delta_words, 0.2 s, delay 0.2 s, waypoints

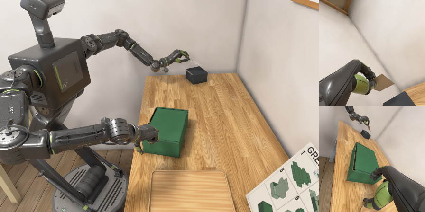R -76 625 674, 11 98 14, 62 -18 76, 60, tips 15 9 124, 24 84 125, 6 84 125, -10 40 66, -21 39 59. L 161 567 1431, 85 42 32, -39 91 -15, 0, tips 15 -41 123, 23 -52 125, 6 -53 125, -10 -42 56, -22 -41 51. Base. Camera 1543, -2 55 84, 100 5 0

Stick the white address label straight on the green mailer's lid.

R up 1 away 1 open 1i500500500m500500500r500500500l499500500 L left 5 up 3 near 9 tipaway 0t501492497i499505498m500504498r500500500l500500500 B500499500
